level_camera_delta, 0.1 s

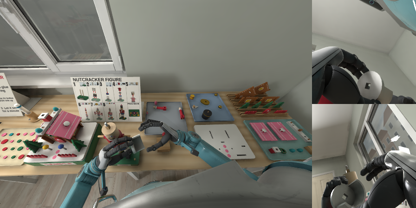R -39 395 172, -90 0 -45, -34 -65 68, 71, tips 15 4 124, 24 89 126, 7 89 125. L -94 393 143, 90 -3 42, 5 100 -4, 51, tips 15 -13 124, 24 -80 125, 7 -79 125. Base. Head -16 48. Camera 624, 0 74 67, 100 0 0

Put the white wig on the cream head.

R509500504500500500500t500500500i500500500m500500500 L500500500500500500485t501483498i499507499m500509498
